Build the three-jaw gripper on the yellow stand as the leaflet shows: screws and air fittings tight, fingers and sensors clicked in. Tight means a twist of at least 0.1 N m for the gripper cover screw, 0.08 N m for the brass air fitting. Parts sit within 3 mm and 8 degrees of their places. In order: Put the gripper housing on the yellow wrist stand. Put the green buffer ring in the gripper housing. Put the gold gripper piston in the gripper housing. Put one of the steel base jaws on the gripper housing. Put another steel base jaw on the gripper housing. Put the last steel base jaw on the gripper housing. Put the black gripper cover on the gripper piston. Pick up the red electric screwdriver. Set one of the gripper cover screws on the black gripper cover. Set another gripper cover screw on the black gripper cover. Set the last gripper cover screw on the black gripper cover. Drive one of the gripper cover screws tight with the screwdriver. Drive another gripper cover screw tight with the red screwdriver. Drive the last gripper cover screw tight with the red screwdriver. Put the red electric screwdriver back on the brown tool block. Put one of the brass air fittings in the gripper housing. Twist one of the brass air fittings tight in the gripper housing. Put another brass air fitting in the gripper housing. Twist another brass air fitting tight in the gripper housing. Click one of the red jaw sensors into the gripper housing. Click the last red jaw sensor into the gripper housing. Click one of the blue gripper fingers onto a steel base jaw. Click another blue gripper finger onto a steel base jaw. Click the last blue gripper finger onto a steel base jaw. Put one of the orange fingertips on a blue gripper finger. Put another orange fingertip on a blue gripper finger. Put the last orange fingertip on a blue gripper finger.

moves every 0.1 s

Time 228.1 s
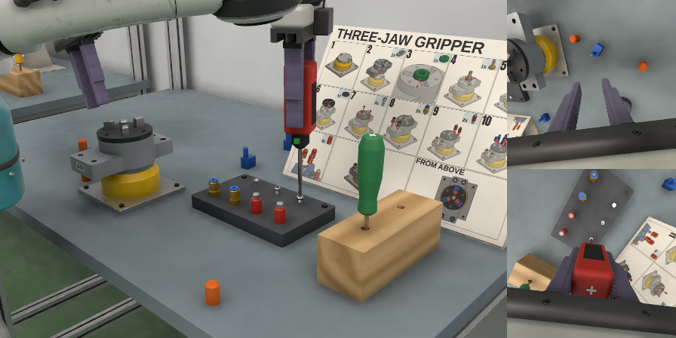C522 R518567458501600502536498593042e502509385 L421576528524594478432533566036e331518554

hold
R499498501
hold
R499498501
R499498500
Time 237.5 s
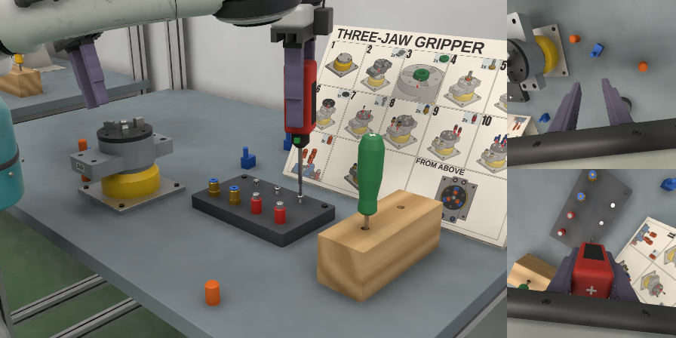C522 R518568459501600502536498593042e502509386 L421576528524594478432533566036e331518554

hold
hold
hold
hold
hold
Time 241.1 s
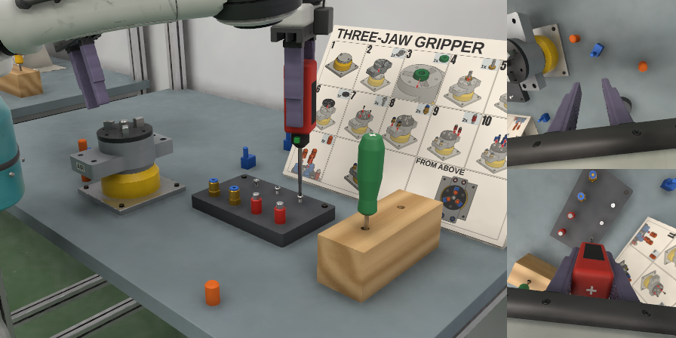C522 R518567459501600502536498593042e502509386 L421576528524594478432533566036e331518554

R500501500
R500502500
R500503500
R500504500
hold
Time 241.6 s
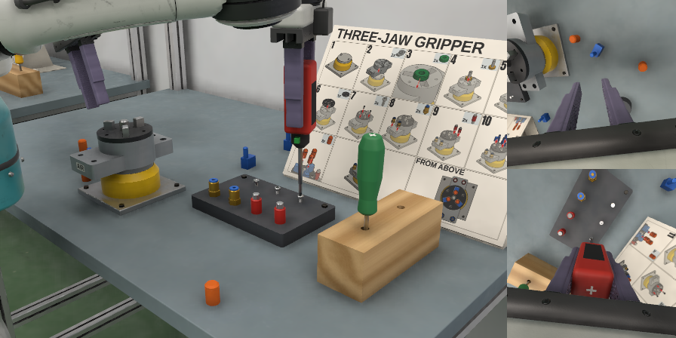C522 R518568459501600502536498593042e502510386 L421576528525594478432533566036e331518554

hold
R500503499
hold
hold
R500503500
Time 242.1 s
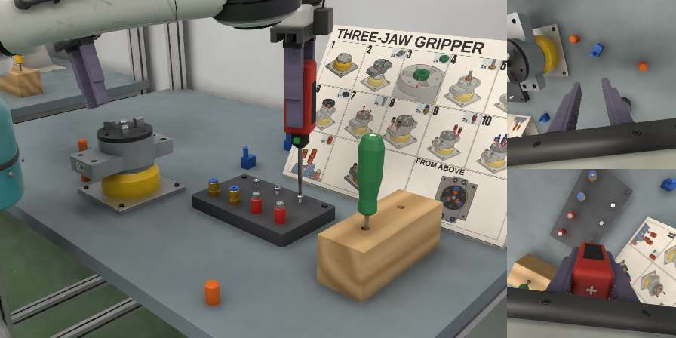C522 R518568459501600502536498593042e502510386 L421576528524594478432533566036e331518554

hold
hold
hold
hold
hold
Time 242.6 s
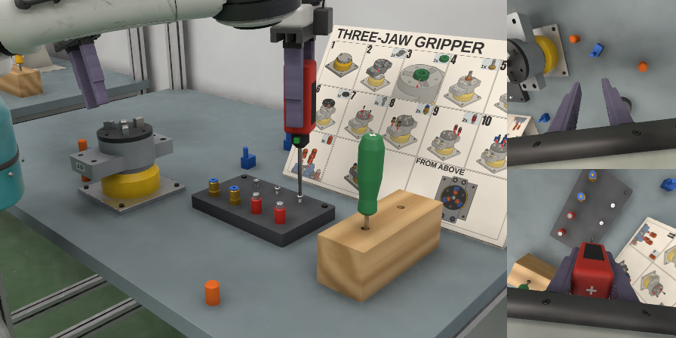C522 R518568459501600502536498593042e502510386 L421576528524594478432533566036e331518554

hold
hold
hold
hold
R500503499500494500500
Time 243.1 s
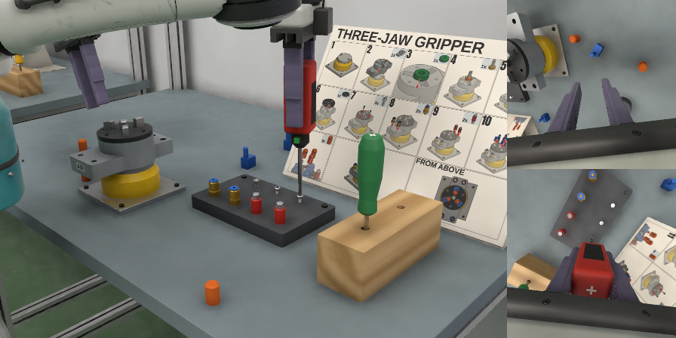C522 R518568459501600502535498594042e502510386 L421576528524594478432533566036e331518554

R500503499500487500500
R500503499500484500500
R500503501499483500500
R499503501499483500500
R501503499500483501500
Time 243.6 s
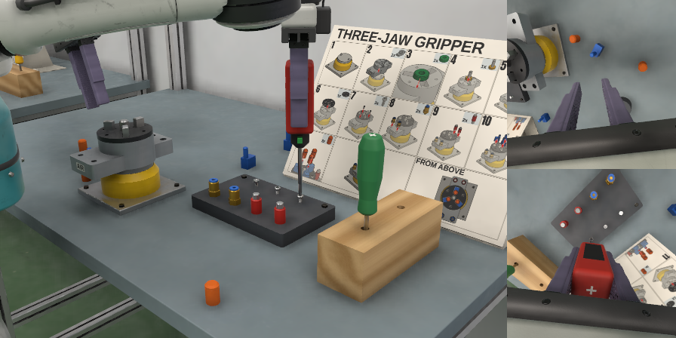C522 R518568459501600501506499600042e502510387 L421576528524594478432533566036e331518554

R501503500500483501500
R500503500500483500500
R500503500500483500500
R500503500500483500500
R500503500500483500500
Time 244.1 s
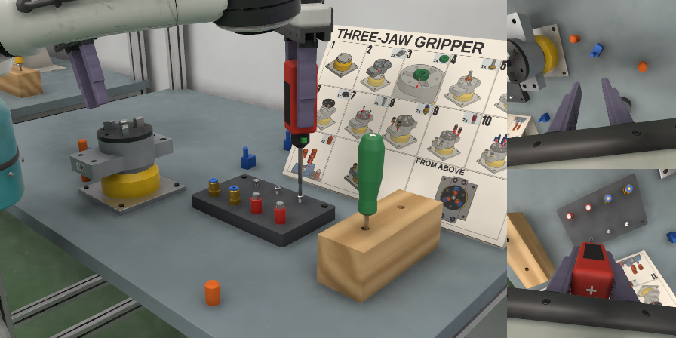C522 R518568459499600501474498597042e502511387 L421576528524594478432533566036e331518554

R500503500500483500500
R500503500500483500500
R500503500500483500500
R500503500500483500500
R500503500500483500500
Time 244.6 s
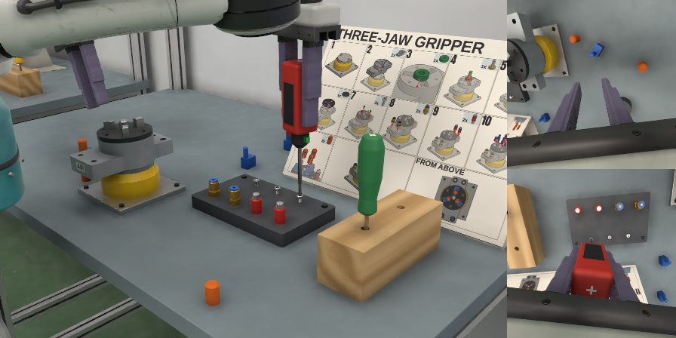C522 R518568459499600501445498584042e502512387 L421576528524594478432533566036e331518554

R500503500500483500500
R500503500500483500500
R500503500500488500500
hold
hold
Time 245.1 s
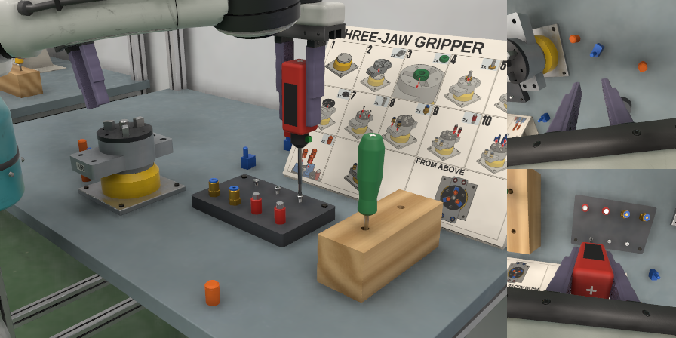C522 R518568459499600501430498571042e502512387 L421576528524594478432533566036e331518554

hold
hold
hold
hold
hold
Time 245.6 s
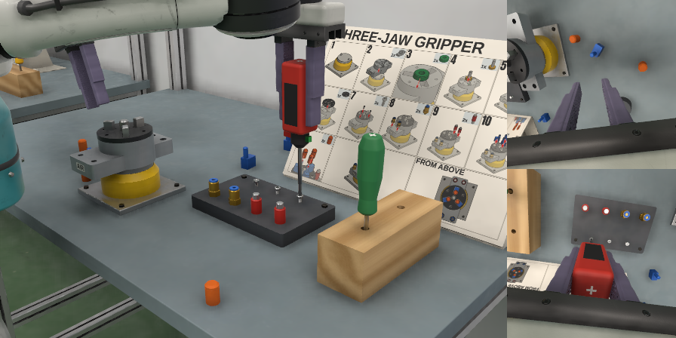C522 R518568459499600501430498571042e502512387 L421576528524594478432533566036e331518554

hold
hold
hold
hold
hold
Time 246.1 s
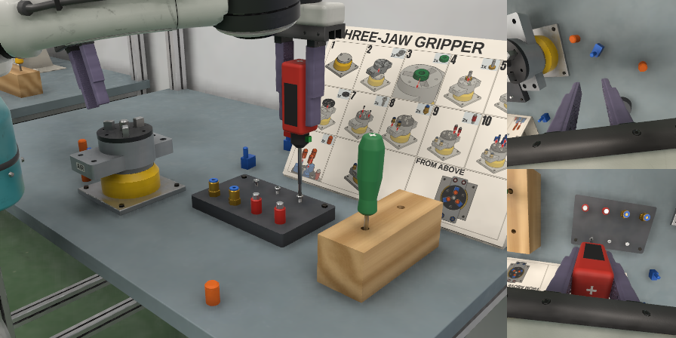C522 R518568459499600501430498571042e502512387 L421576528524594478432533566036e331518554

hold
hold
hold
hold
hold
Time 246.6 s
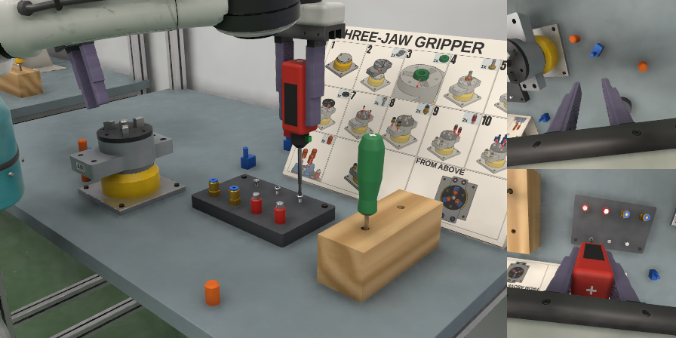C522 R518568459499600501430498571042e502512387 L421576528524594478432533566036e331518554

hold
hold
hold
hold
hold
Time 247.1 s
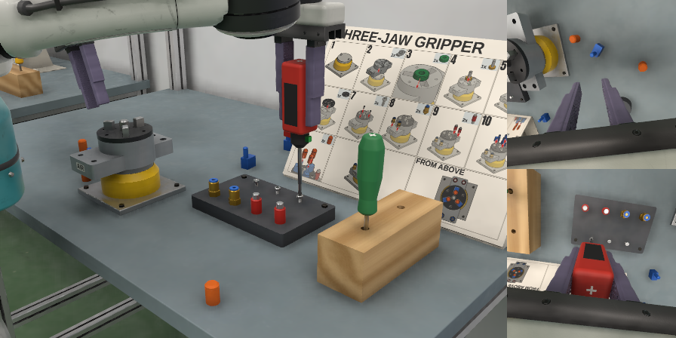C522 R518568459499600501430498571042e502512387 L421576528524594478432533566036e331518554

hold
hold
hold
hold
hold
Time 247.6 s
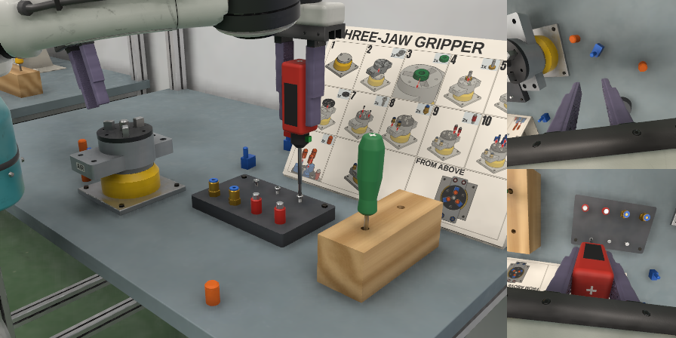C522 R518568459499600501430498571042e502512387 L421576528524594478432533566036e331518554

hold
hold
hold
hold
hold
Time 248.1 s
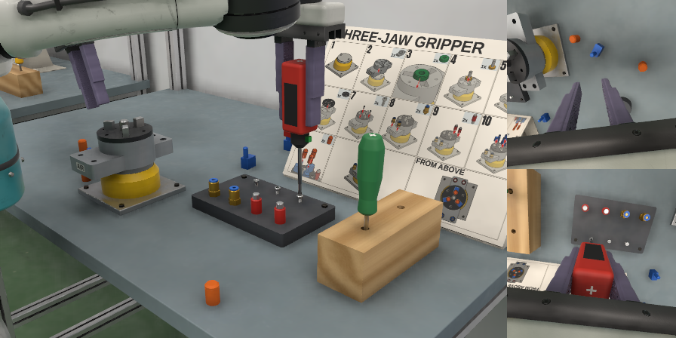C522 R518568459499600501430498571042e502512387 L421576528524594478432533566036e331518554

hold
R501503500
hold
R501502500
hold
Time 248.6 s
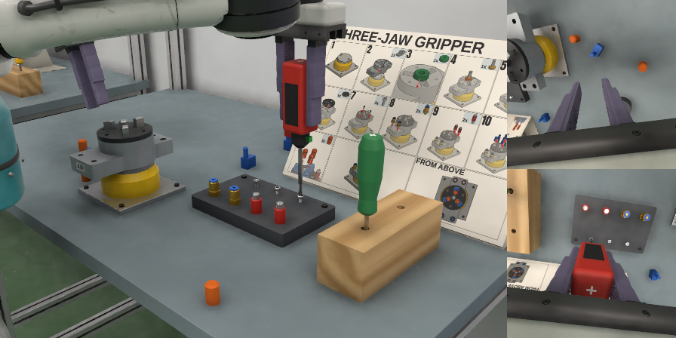C522 R518568459498600501430498571042e502512387 L421576528524594478432533566036e331518554

R500501500
hold
R500500499
R500500500
R499499500
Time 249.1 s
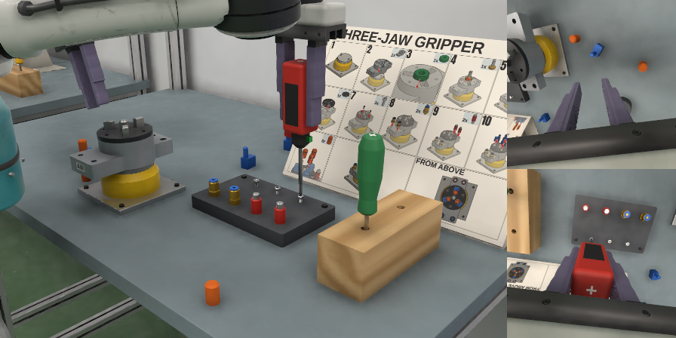C522 R518568458499600501430498571042e502512387 L421576528524594478432533566036e331518554

R499498501
hold
R500497500
hold
R500497499
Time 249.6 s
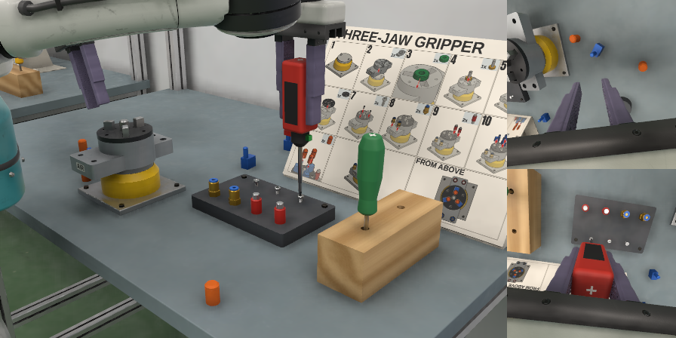C522 R518567458499600501430498571042e502512387 L421576528524594478432533566036e331518554

hold
R500498500
R500498501
hold
R499498500
hold
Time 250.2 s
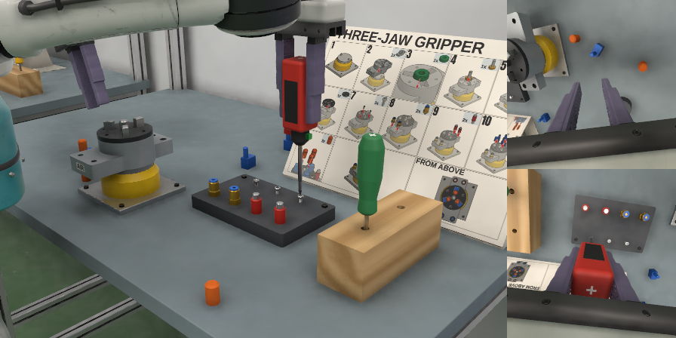C522 R518566459499600501430498571042e502511387 L421576528524594478432533566036e331518554

R500498500
hold
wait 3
R500500500
R500502499
R499503499
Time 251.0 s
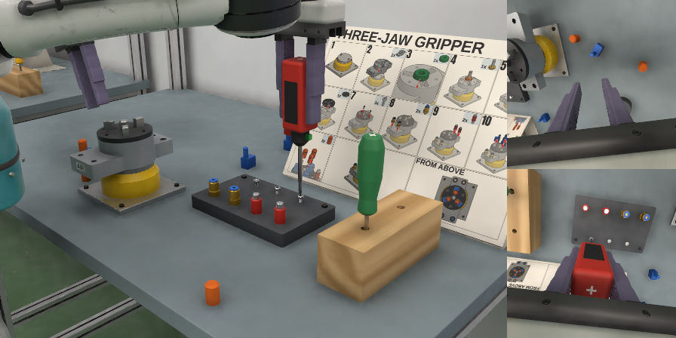C522 R518567458499600501430498571042e502512387 L421576528524594478432533566036e331518554

R499503499
R499503500
R500503501
R500504501
hold
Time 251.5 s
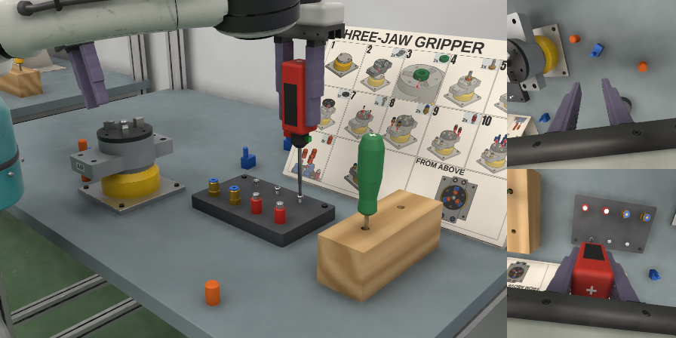C522 R518568459499600501430499571042e502512387 L421576528524594478432533566036e331518554

hold
hold
hold
hold
hold
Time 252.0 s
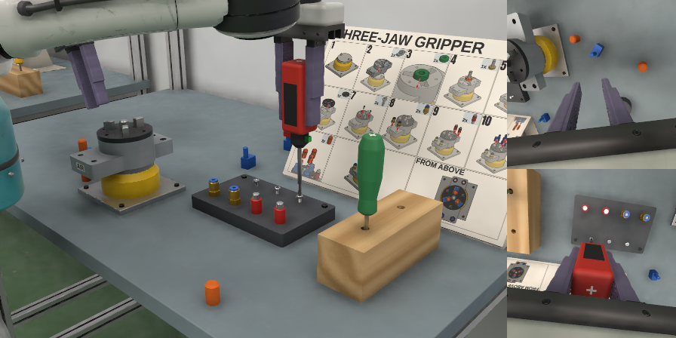C522 R518568459499600501430499571042e502512387 L421576528524594478432533566036e331518554

hold
hold
hold
hold
hold
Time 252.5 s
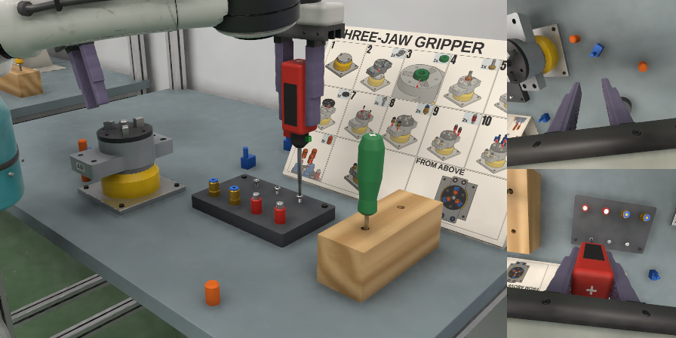C522 R518568459499600501430499571042e502512387 L421576528524594478432533566036e331518554

hold
hold
hold
hold
hold
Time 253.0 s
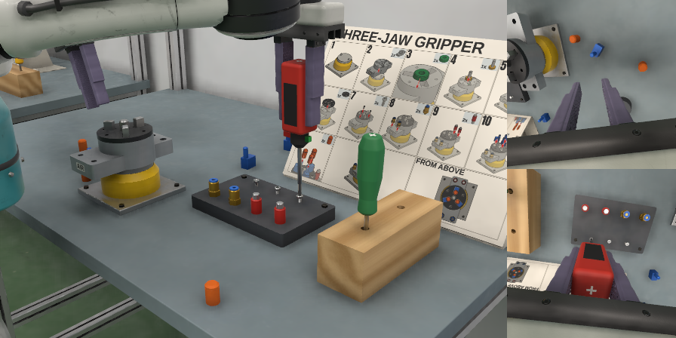C522 R518568459499600501430499571042e502512387 L421576528524594478432533566036e331518554

hold
hold
hold
hold
hold
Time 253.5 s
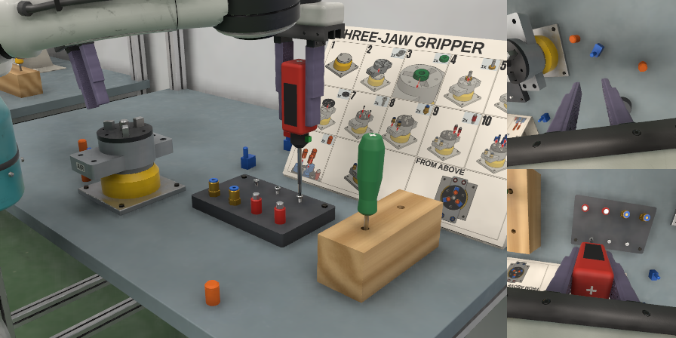C522 R518568459499600501430499571042e502512387 L421576528524594478432533566036e331518554

hold
hold
hold
hold
hold
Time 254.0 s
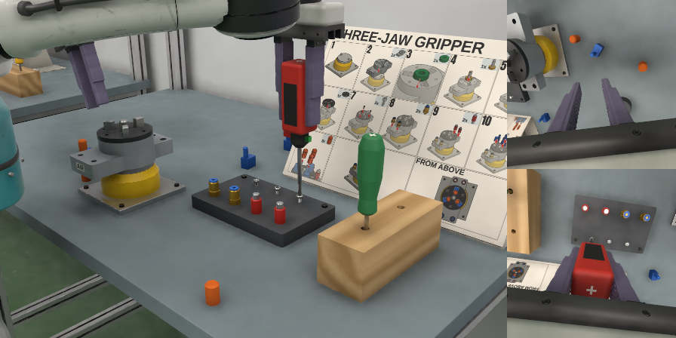C522 R518568459499600501430499571042e502512387 L421576528524594478432533566036e331518554

hold
hold
hold
hold
hold
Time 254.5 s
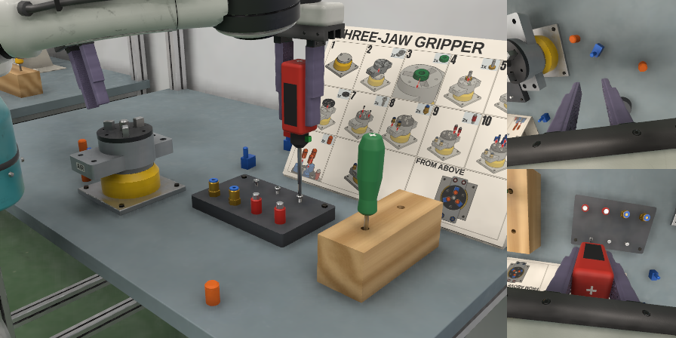C522 R518568459499600501430499571042e502512387 L421576528524594478432533566036e331518554

hold
hold
hold
hold
hold
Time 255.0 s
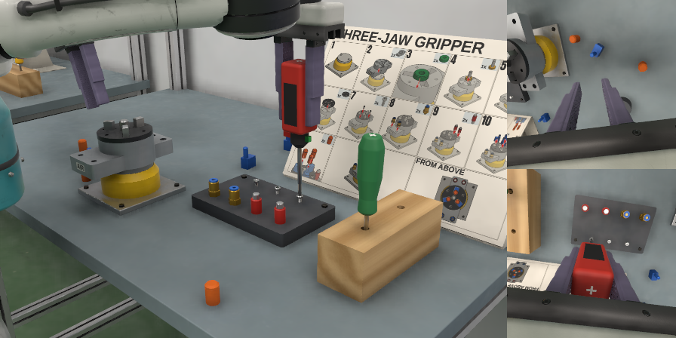C522 R518568459499600501430499571042e502512387 L421576528524594478432533566036e331518554

hold
R500503500
hold
R500501500
R500500499
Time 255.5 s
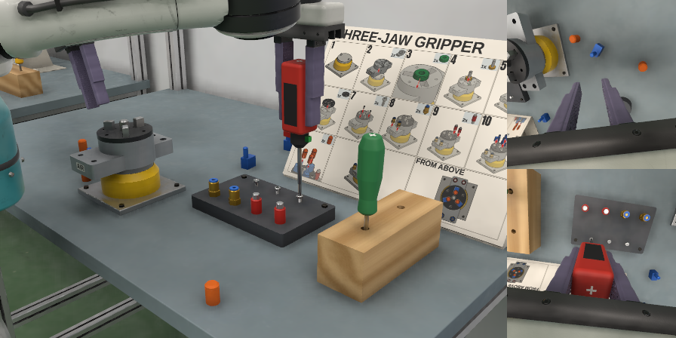C522 R518568459499600501430499571042e502512387 L421576528524594478432533566036e331518554

R500499499
R500498499
R500497500
R500496500
R500495500
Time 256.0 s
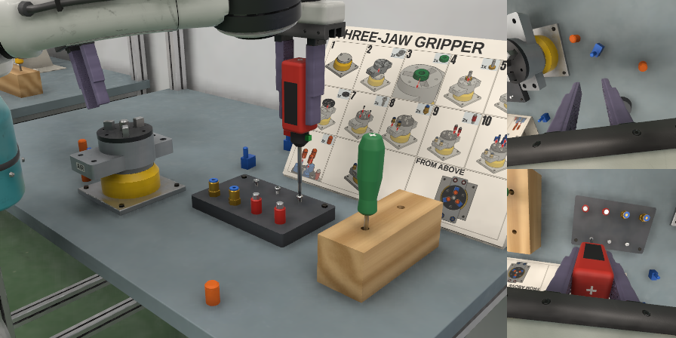C522 R518567458499600501430498571042e502512386 L421576528524594478432533566036e331518554

R500495500
R500495500
R500496500
R500496500
R500496500
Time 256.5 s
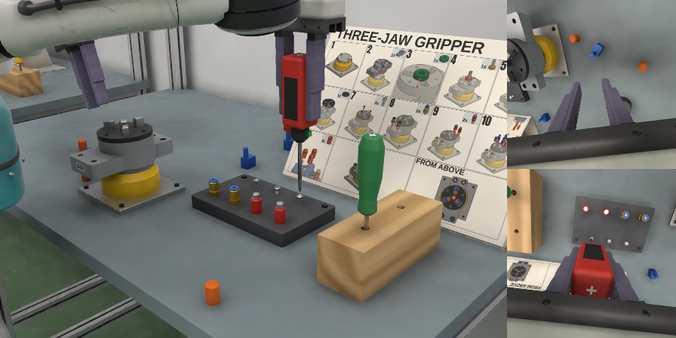C522 R518565458499600501430498571042e502511387 L421576528524594478432533566036e331518554

hold
hold
hold
R501494501 L501500499500500500488
R501487501 L504499498
R500477500 L509497496501501501500
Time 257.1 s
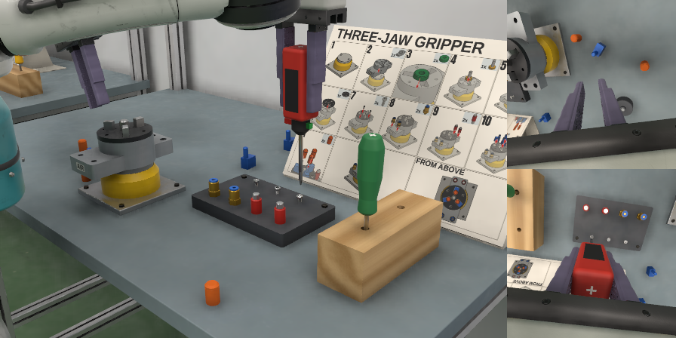C522 R518561458499600501430498571042e502510387 L422576527524595478432532566024e332518554

R501471498 L514496494502501501500
R509471491e498482495 L519496491502501501500
R516475484e497479488 L523495490502502501500
R522484479e498485484 L527493487502502502500
R524492476 L529492485502502502500
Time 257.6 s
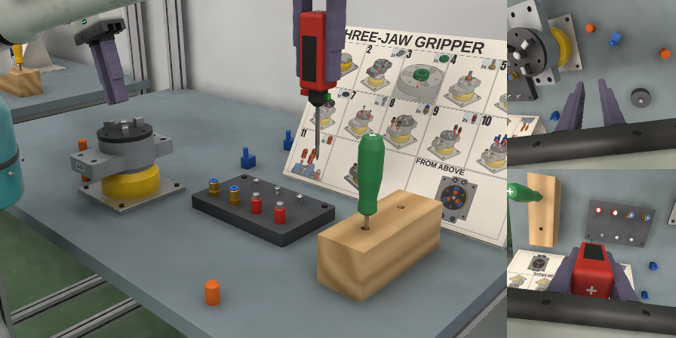C522 R526549451499600501430498571042e501501384 L434573521520596481434528569024e349520560

R525495474 L531491484503502502500
R526494473 L531491483503502502500
R526494473 L532492484503502502500
R526494473 L533493485502502501500
R525494476 L533495482502502501500
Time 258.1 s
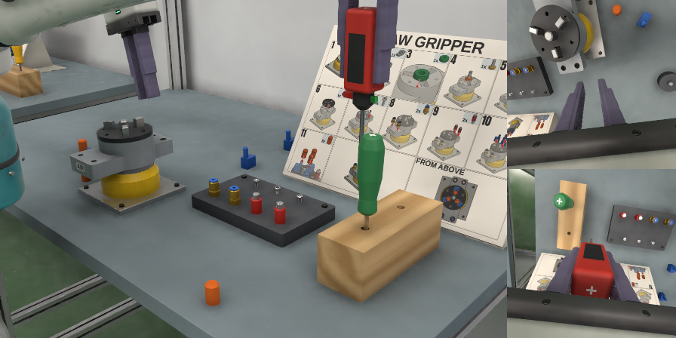C522 R540547436498600501430498571042e501501377 L452569512516598485435522573024e376520560

R523494478 L532497480503503502500
R516495483500500499500 L532500480503503502500
R510497489 L532503480503502501500e541495486
R505498495e499497498 L531504480503502501500e539495483
Re499496499 L530505479502502501500e538497481
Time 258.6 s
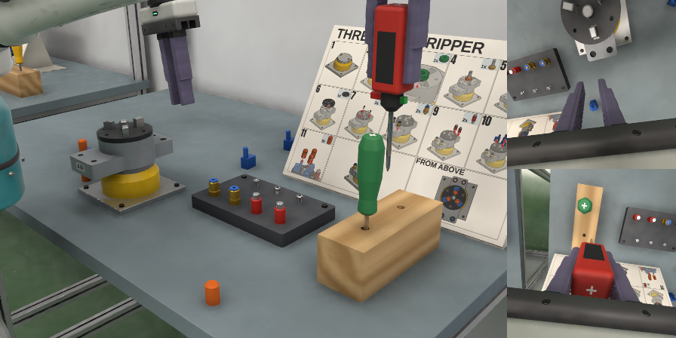C522 R546545429499600501430498571042e501501374 L469569500511599490438515577024e400517552

L530505477502502501500
L529505477503502501500
L529506477503502502500
L529507477502503502500
L531507478502503501500
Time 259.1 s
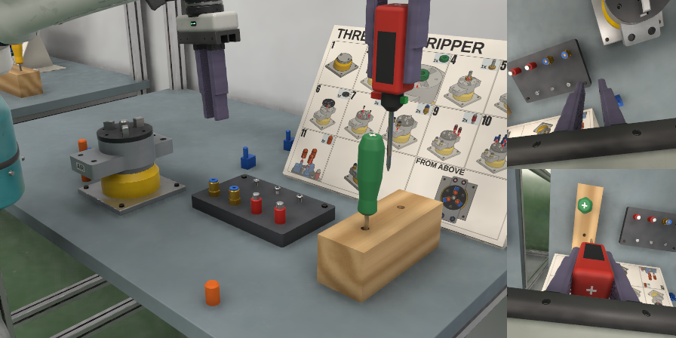C522 R546545429499600501430499571042e501500374 L485573487506600494441508581024e420517538

L532508479503502501500
L531511480503502501500
L529515481503502501500
L524521485503502501500
L518526489502502501500
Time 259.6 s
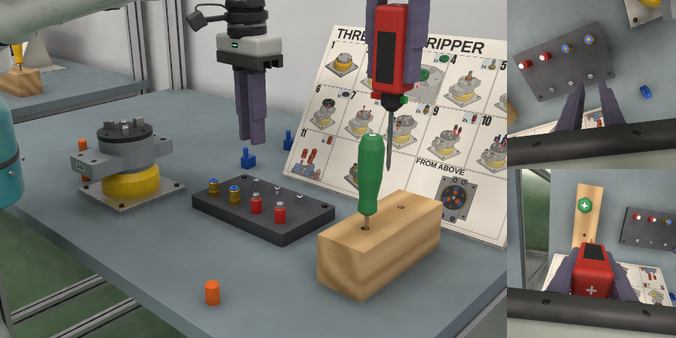C522 R546545429499600501430498571042e501500374 L500581477502600500444501583024e434518518

L509529495502502500500e507509486
Re500500500 L502528500502502500500
L499523502
L499518501501501500500
L498514501
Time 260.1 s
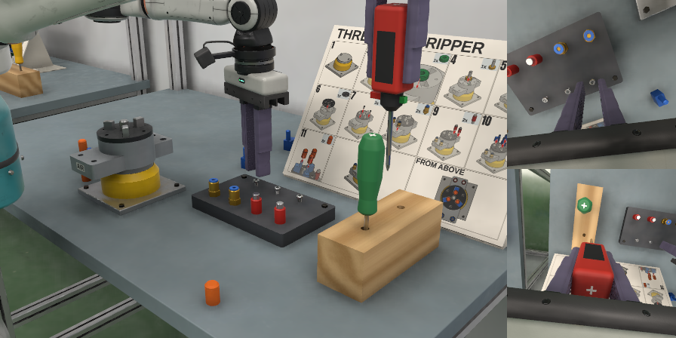C522 R546545429499600501430498571042e501500374 L501594477501600502447498585024e436523513

L499507500
L498503500500500500500
L499501500
hold
hold
L499501499
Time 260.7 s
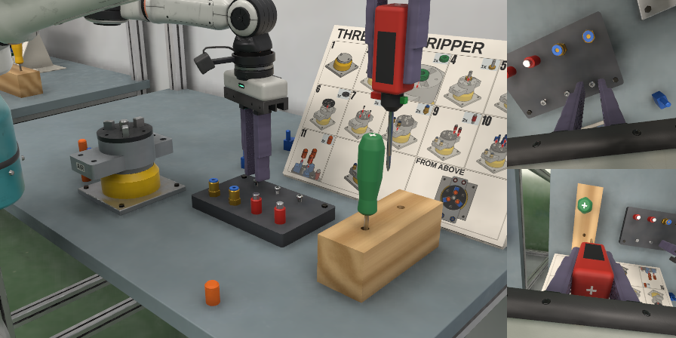C522 R546545429499600501430498571042e501500374 L501595477501600502447498585024e436524513

L499503499
L499505500
L500506500
L500506500
L499506500
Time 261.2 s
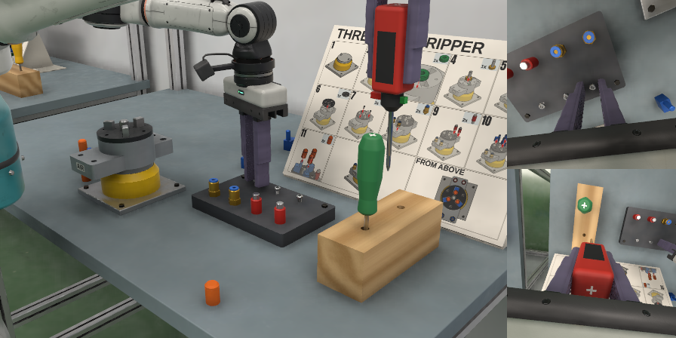C522 R546545429499600501430498571042e501500374 L500598477501600502447498585024e436526513

L499505501
L499503501
hold
hold
L500500500500500500476
hold
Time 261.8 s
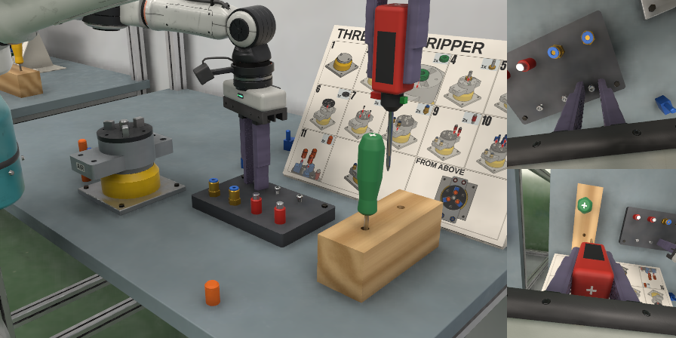C522 R546545429499600501430498571042e501500374 L500600477501600503447498585024e435526513

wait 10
L499500500
hold
hold
hold
L500499500
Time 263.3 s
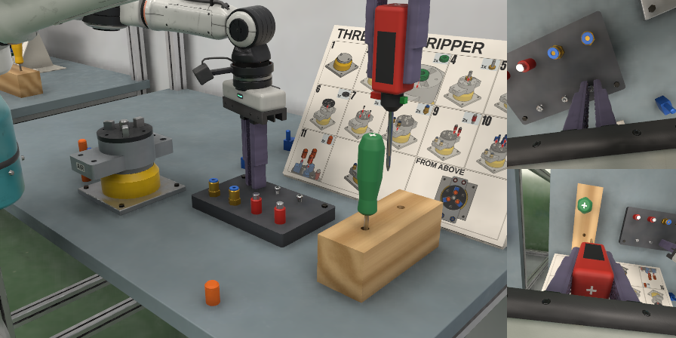C522 R546545429499600501430498571042e501500374 L500600477501600503447498585010e435526513

L499498500
L499495500
L499494501
L499493500
L499493500
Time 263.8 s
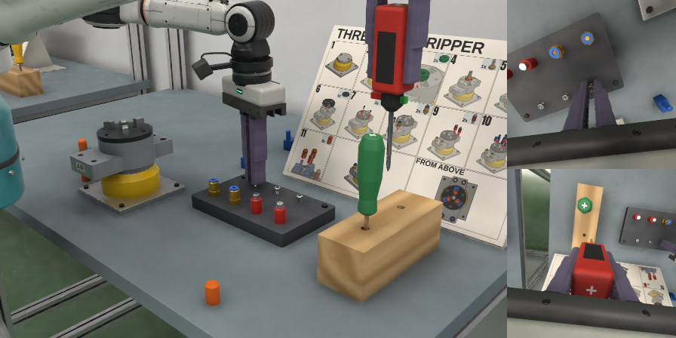C522 R546545429499600501430498571042e501500374 L500597477501600502447499585010e435525514

L499493500
L500493500
L500489500
L500484499500499500500
L499478499
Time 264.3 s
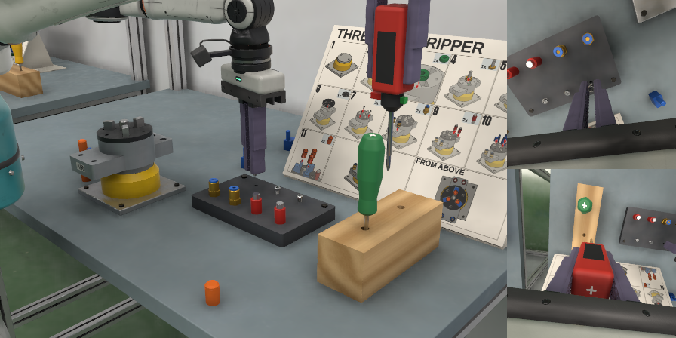C522 R546545429499600501430498571042e501500374 L500592477501600502446498584010e435523514

L498474500500499500500
L495470500500498501500
L491469500500498501500
L485471498500498500500
L479476497500498500500
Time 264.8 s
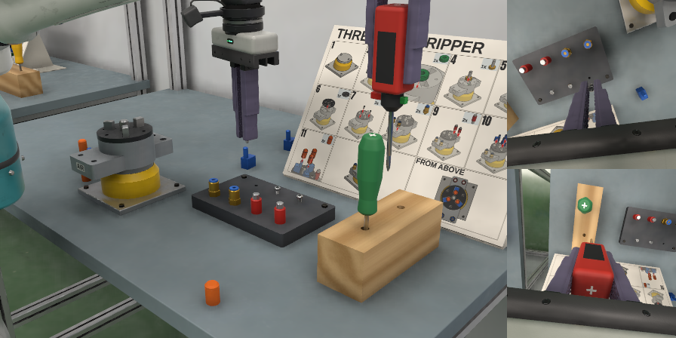C522 R546545429499600501430498571042e501500374 L496576476501600503444498583010e434516518

L474481496500498501500
L472485497500498501500
L471488498500498501500e489493516
L470491498500498501500e488494517
L469492499500498501500e488496516
